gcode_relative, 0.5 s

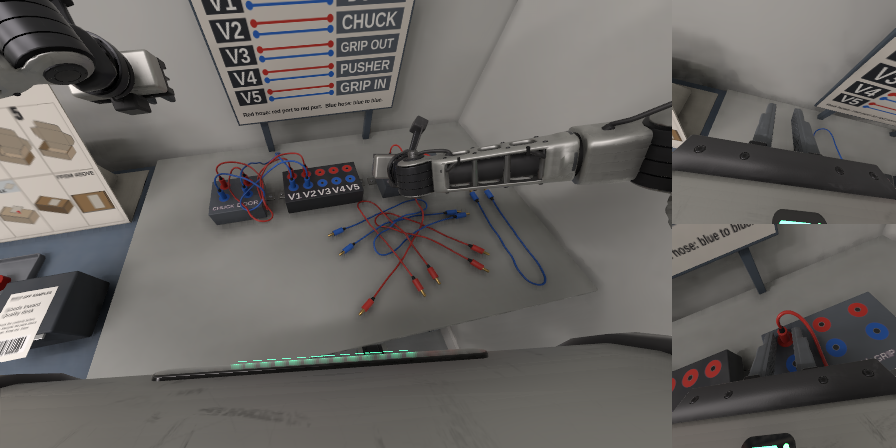R 553 -170 64, 83 -5 -55, -7 -100 0, 23. L 555 300 240, 75 13 -64, 17 -98 0, 23. Base. Head -3 57. Camera 109 -4 462, 54 -3 -84, -6 -100 0

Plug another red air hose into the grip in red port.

T1 G91 G1 X-48.2 Y4.0 Z34.3 A0.2 B3.0 C0.5 S22.7
